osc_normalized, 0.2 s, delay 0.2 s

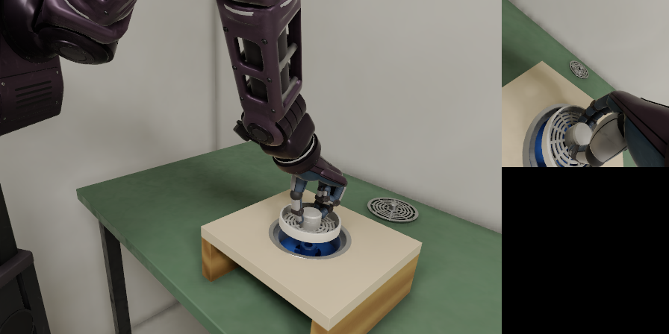R 134 -479 139, 0 1 -100, 75 -66 0, 28, tips 12 17 104, 20 57 105, 6 58 106, -8 35 47, -18 35 43. Base. Camera -388 -506 437, 89 22 -40, 25 -97 3

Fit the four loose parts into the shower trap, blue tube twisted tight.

[0.000, 0.000, 0.000, 0.000, 0.000, 0.000, 0.68, 0.000, 0.000, 0.000, 0.000, 0.000, 0.000, 0.000, 0.000, 0.000, 0.000, 0.000, 0.000, 0.000, 0.000, 0.000, 0.000, 0.000, 0.000]
